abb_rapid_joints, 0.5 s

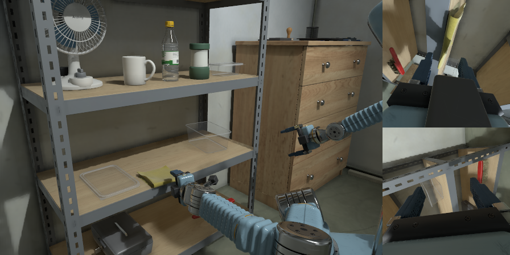R joints -63 20 -25 123 -8 -10 -91, 476 139 525, 62 62 -47, -33 -33 -88, 94. L joints -4 -70 -66 139 -2 4 19, 189 592 470, 87 45 -21, 16 15 98, 56. Torso joints 24. Camera -692 465 942, 95 8 -29, 8 -100 0
T_ROB_R: MoveAbsJ [-63.2,20.5,-24.8,122.6,-8.2,-10.1,-90.6], vmax, fine, tool0;
T_ROB_R: g_MoveTo 94.0;
T_ROB_L: MoveAbsJ [-3.8,-69.9,-65.6,139.0,-2.1,3.8,19.3], vmax, fine, tool0;
T_ROB_L: g_MoveTo 55.7;
Set_torso [24.1];

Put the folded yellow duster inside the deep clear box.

T_ROB_R: MoveAbsJ [-63.1,20.5,-24.8,122.6,-8.3,-10.2,-90.6], vmax, fine, tool0;
T_ROB_L: MoveAbsJ [-9.7,-67.0,-66.7,137.2,-1.4,-1.1,19.8], vmax, fine, tool0;
T_ROB_L: g_MoveTo 43.7;
